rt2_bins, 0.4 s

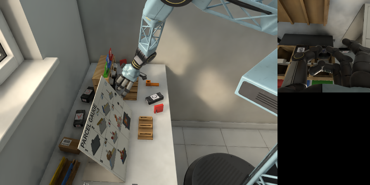R 760 334 112, 39 41 -82, -72 69 0, 10, tips 0 -17 176, 30 66 178, 0 17 178, -30 -25 119. Base. Camera 18 814 840, 57 -48 -67, -65 -76 0

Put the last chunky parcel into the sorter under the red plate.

0 117 113 139 122 132 110 239 128 127 129 128 128 128 128 128 128 128 128 128 128 128 128
